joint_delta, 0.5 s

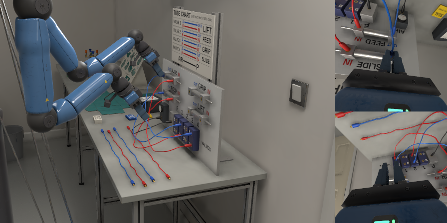R joints -27 -6 123 -15 -84 24, 470 -79 226, 58 1 -82, -1 100 0, 19. L joints 10 24 98 5 -88 -8, 668 295 307, 57 0 -82, 0 100 0, 10. Torso joints 820. Base. Camera 29 -1515 734, 34 89 -31, 94 -35 2

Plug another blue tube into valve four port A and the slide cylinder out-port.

R500501500500500500500 L500497509500497501515 B500500499
